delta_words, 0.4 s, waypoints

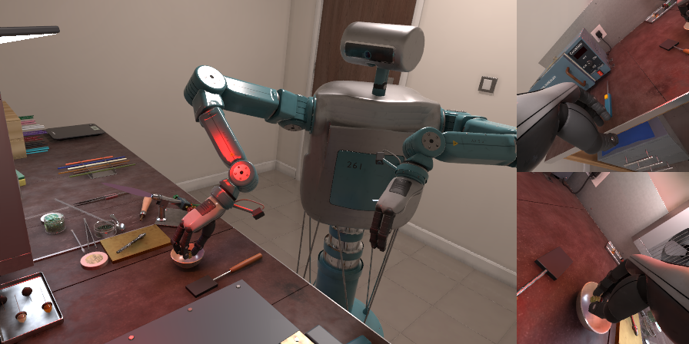R -128 532 751, -27 96 -1, -73 -21 -65, 10, tips 16 32 124, 21 56 125, 4 58 126. L 289 422 679, -5 100 -7, 58 9 81, 25, tips 15 -27 124, 21 -66 125, 4 -67 126. Camera 569, 3 39 92, 100 -7 0

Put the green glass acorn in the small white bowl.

R down 14 tipaway 0 close 10t501510497i499493498m500496499 L right 0 open 1t500500500i500500500
